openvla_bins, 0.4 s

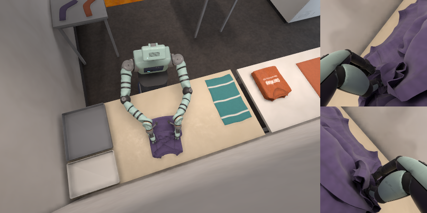R -59 307 1379, 3 52 85, 30 81 -51, 0, tips 15 37 103, 18 50 106, 2 48 106. L 146 278 1396, -1 53 85, -9 -85 52, 0, tips 16 -37 102, 19 -51 106, 4 -48 105. Base. Camera 1430, 3 -34 -94

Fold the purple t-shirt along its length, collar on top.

127 116 114 133 128 128 1 128 128 128 128 128 128 128 128 128 127 116 113 133 128 128 0 128 128 128 128 128 128 128 128 128 128 128 128
